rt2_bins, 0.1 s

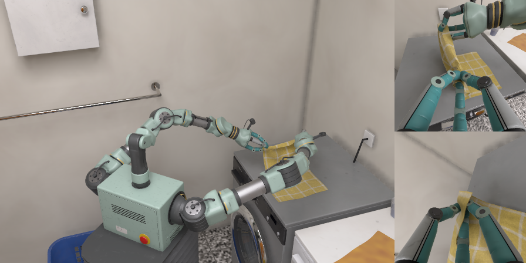R 791 -402 1028, 90 28 -35, -33 -10 -94, 0, tips 0 -4 146, 10 0 149, 5 8 145. L 643 -262 1027, 41 -79 -45, -64 -60 48, 0, tips 0 6 148, 5 -2 148, -8 -5 149. Camera -933 -770 2064, 76 42 -50, 47 -88 -2

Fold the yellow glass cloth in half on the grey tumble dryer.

0 131 131 126 128 128 128 178 128 128 128 128 128 128 128 128 128 131 131 126 128 128 128 177 128 128 128 128 128 128 128 128 128
